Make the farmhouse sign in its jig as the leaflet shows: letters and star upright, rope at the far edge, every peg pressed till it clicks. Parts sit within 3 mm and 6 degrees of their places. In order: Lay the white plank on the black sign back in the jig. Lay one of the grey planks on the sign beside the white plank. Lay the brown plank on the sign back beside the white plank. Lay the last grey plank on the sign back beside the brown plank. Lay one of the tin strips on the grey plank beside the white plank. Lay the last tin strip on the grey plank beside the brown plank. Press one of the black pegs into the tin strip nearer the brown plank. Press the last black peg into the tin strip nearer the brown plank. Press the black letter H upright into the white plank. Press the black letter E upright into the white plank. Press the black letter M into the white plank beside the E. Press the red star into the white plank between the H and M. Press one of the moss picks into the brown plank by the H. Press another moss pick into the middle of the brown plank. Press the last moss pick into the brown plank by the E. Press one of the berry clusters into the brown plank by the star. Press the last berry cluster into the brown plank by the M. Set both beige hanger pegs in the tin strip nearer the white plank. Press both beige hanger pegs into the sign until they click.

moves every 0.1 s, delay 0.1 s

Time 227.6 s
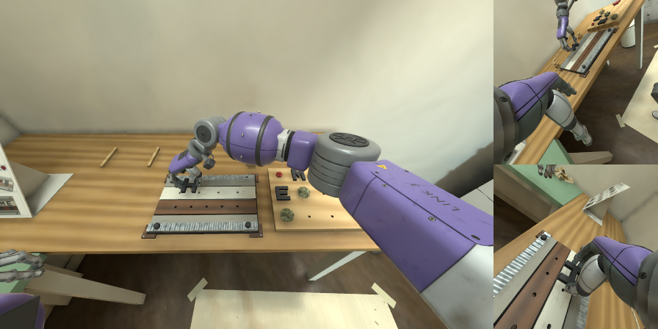C546 R449611331500600499400500499040t515519624i523574625m506574625r489543556e533554297 L386599256500600500449500414093t515508624i521402627m504398625r488397622e404567174 E500547

R479509505
R489510503
R496508502
R498505501
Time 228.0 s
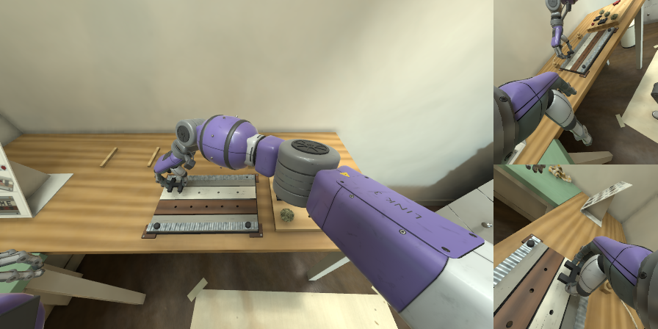C546 R440614333500600499400500499040t515519624i523574625m506574625r489543556e523555294 L386600256500600500449500414093t515508624i521402627m504398625r488397622e404567174 E500547

R500504501501500500500
R500504500
R501503500
R500503500
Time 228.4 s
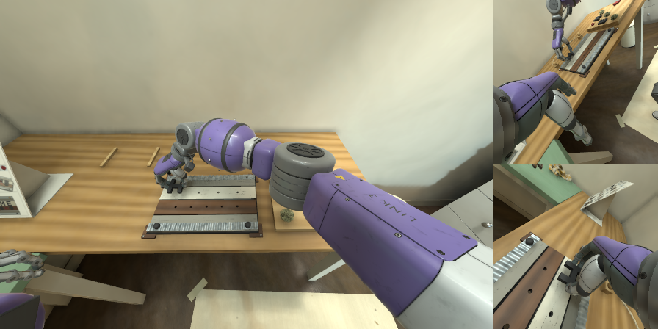C546 R440616333500600500400500499040t515519624i523574625m506574625r489543556e523556294 L386600256500600500449500414093t515508624i521402627m504398625r488397622e404567174 E500547

R500502500
hold
hold
R500504500
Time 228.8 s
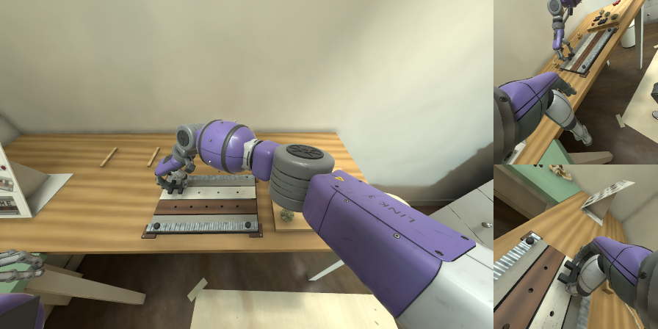C546 R440617333500600500400500499040t515519624i523574625m506574625r489543556e523556293 L386600256500600500449500414093t515508624i521402627m504398625r488397622e404567174 E500547

R500509499
R500511499501499500500
R500509500
R500508500
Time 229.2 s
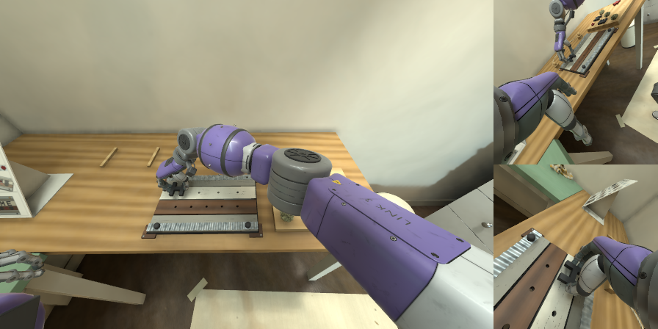C546 R440620333500600501400500498040t515519624i523574625m506574625r489543556e522558292 L386600256500600500449500414093t515508624i521402627m504398625r488397622e404567174 E500547

R500507500
R500507500
R500508500
R500508500
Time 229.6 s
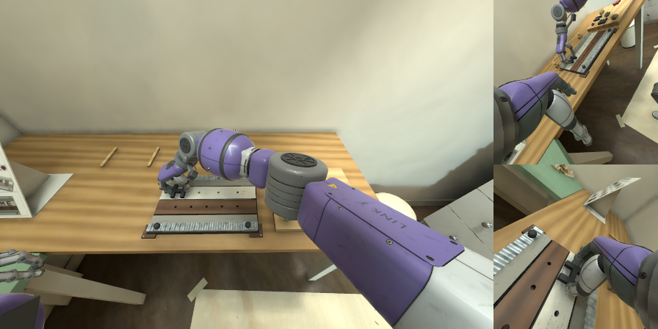C546 R440624333500600501400500498040t515519624i523574625m506574625r489543556e521559291 L386600256500600500449500414093t515508624i521402627m504398625r488397622e404567174 E500547

R500508500
hold
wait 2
R501503500
R501501500t501522495i499489498m500490497
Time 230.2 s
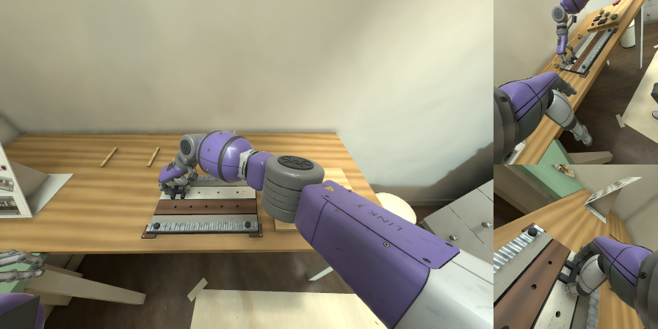C546 R440624333500600501400500498040t515519624i523574625m506574625r489543556e520560291 L386600256500600500449500414093t515508624i521402627m504398625r488397622e404567174 E500547

R501500500t500507499i500496499m500496499
Rt500499500i500501500m500501500
Rt500499500i500501500
Rt500498500i500501500m500501500
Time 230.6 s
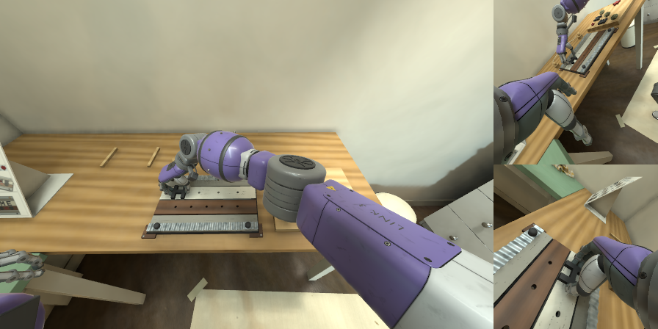C546 R440624333500600501400500498044t515517624i524575625m506575625r489543556e520560291 L386599256500600500449500414093t515508624i521402627m504398625r488397622e404567174 E500547

Rt500498500i500502500m500502500
Rt500495500i500505500m500505500r500499502
Rt500496500i500505500r500499505
Rt500498500m500504500r500499505
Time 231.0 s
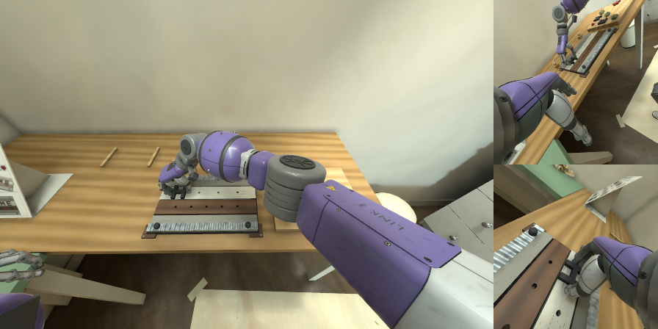C546 R440624333500600501400500498053t515513624i524580625m506580625r489542558e520560291 L386599256500600500449500414093t515508624i521402627m504398625r488397622e404567174 E500547

R499500500i500500501m500501500r501499506
R499498500t500498500i500502500m500502500r501499505
R500490500m500502500
R501481500t500499500r500499502
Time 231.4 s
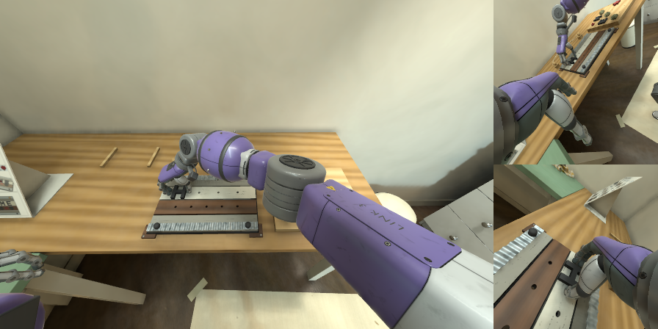C546 R440623333500600501400500498056t515511624i524582625m506582625r490541565e521559292 L386600256500600500449500414093t515508624i521402627m504398625r488397622e404567174 E500547

R506474500e516486512
R514472500e526484514
R530480500499501500500e540490514
R544490499e552497512
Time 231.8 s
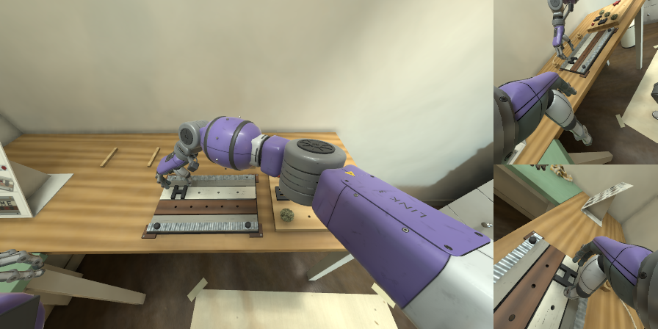C546 R447613333500600501400500499057t515511624i524583625m506583625r490540566e533554297 L386600257500600500449500414093t515508624i521402627m504398625r488397622e404567174 E500547

R552496499499500500500
R555499499
R556500499
R556501498e553500494
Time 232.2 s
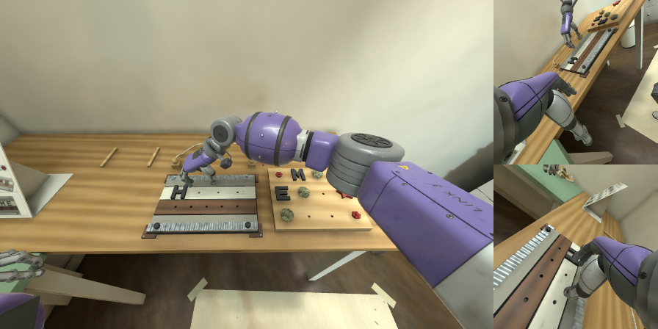C546 R469611332500600501400500499057t515511624i524583625m506583625r490540566e557555298 L386600256500600500449500414093t515508624i521402627m504398625r488397622e404567174 E500547

R556501498e550498491
R556501499e547499488
R555501499e544499485
R556501499
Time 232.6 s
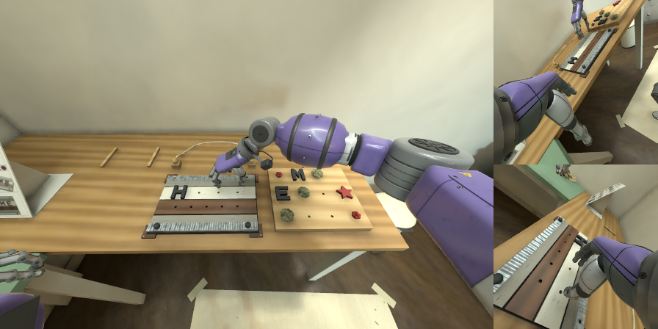C546 R493612331500600501400500499057t515511624i524583625m506583625r490540566e578554293 L386600256500600500449500414093t515508624i521402627m504398625r488397622e404567174 E500547

R555500499
R555500499
R555501499
R551500499499501500500e530494480
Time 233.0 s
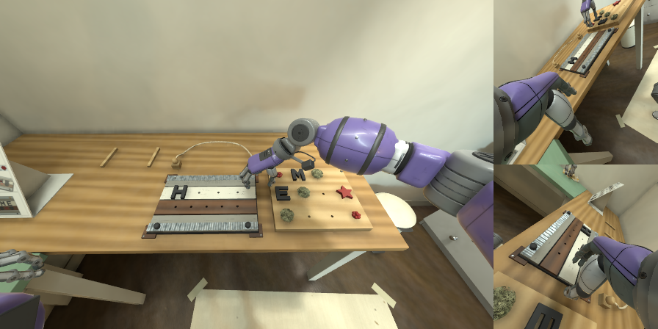C546 R517611331500600501400500499057t515511624i524583625m506583625r490540566e594554284 L386600256500600500449500414093t515508624i521402627m504398625r488397622e404567174 E500547

R545502499
R536502500
R520502500
R506500500
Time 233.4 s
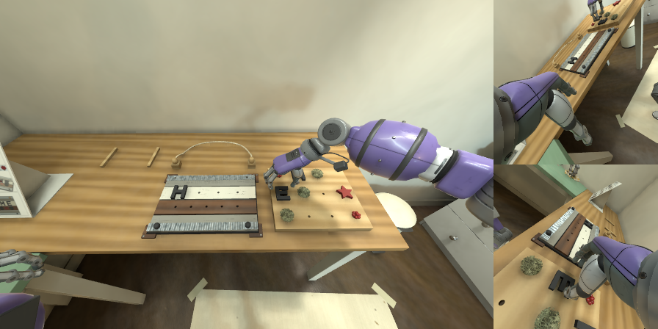C546 R532612330500600500400500500057t515511624i524583625m506583625r490540566e602552278 L386599256500600500449500414093t515508624i521402627m504398625r488397622e404567174 E500547

hold
R500500500
R500502500
R500510501
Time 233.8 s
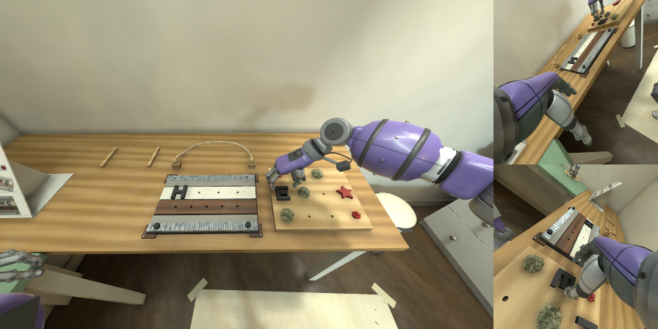C546 R532612330500600500400500500057t515511624i524583625m506583625r490540566e602552278 L386600256500600500449500414093t515508624i521402627m504398625r488397622e404567174 E500547

R499519501
R499521500
R500517500
R500513500
